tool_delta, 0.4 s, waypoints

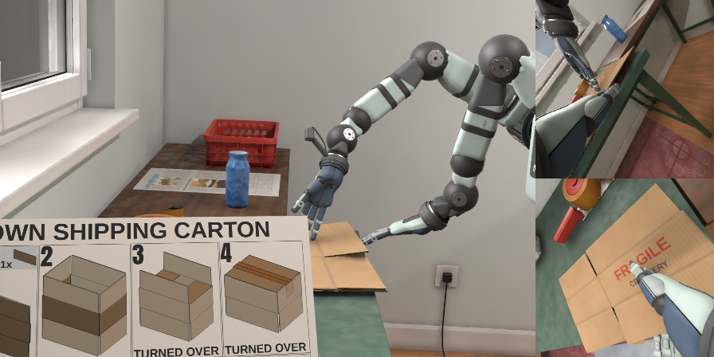R 126 415 1622, -2 21 -98, -40 90 20, 24, tips 47 87 63, 22 120 81, 5 128 87, -14 121 83. L 301 525 1621, -12 99 5, 92 13 -36, 25, tips 47 -87 63, 22 -121 81, 3 -129 86, -14 -120 84. Base. Camera 1274, 1 22 98, 100 -4 0

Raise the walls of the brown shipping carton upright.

R495507503502500502502t500500499i500499500m493504494r496502498 L496487485504500500499i500500500m500499498r497496495
